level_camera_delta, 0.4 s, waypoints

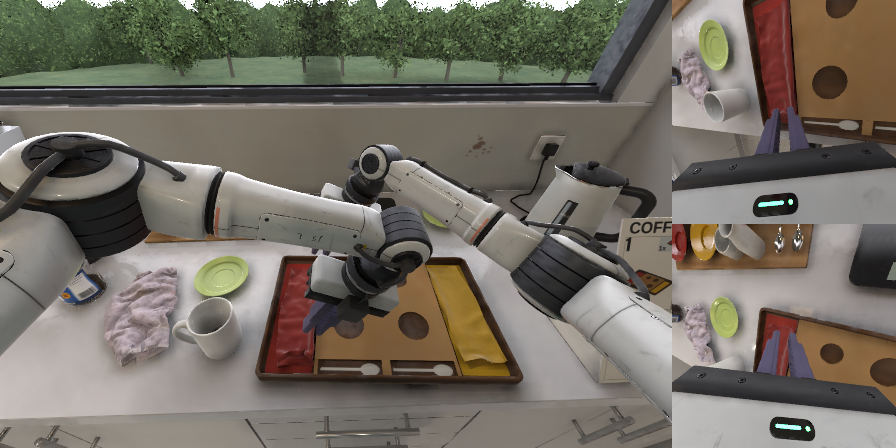R -35 440 448, -45 89 6, 90 45 2, 16. L -38 439 254, -44 89 9, 90 44 3, 14. Base. Head -3 39. Camera 528, 0 63 78, 100 0 0

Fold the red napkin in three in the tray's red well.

R499489500500501493500 L500490500501500493500 B500500500
